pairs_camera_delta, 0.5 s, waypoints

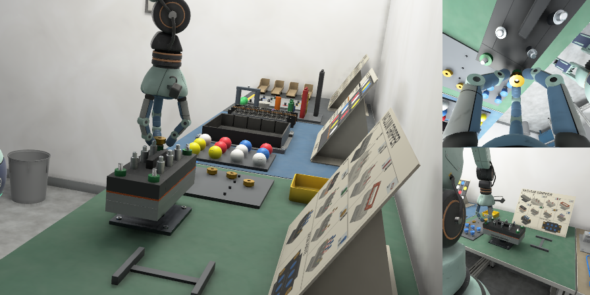R -127 -19 1125, -11 96 24, -98 -15 16, 26, tips 0 -21 147, 18 11 147, -18 11 146. Base. Camera 401, 10 -96 -24

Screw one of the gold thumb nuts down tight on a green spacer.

position x=+1 y=+0 z=+0 rotation rx=+0.7 ry=-6.2 rz=-1.5 grip=-19 thumb thumb_x=+0 thumb_y=+10 thumb_z=-3 index index_x=-12 index_y=-7 index_z=-6 middle middle_x=+11 middle_y=-6 middle_z=-4 | base forward=-1 left=-1 turn_left=+0.0
